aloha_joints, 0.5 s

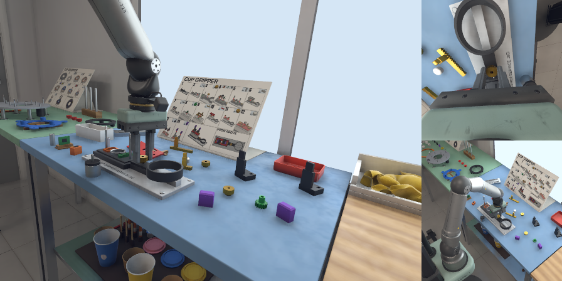R joints -14 20 -3 118 2 41 107, 464 89 49, 0 1 -100, -99 13 0, 24. Torso joints 475. Base. Camera 116 -368 246, 79 56 -25, 59 -80 8
[-0.245, 0.356, -0.048, 2.067, 0.035, 0.719, 1.873, 0.22, 0.475, 0.000, 0.000, 0.000]

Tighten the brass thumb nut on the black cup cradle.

[-0.261, 0.361, -0.068, 2.063, 0.041, 0.722, 1.930, 0.36, 0.475, 0.000, 0.000, 0.000]
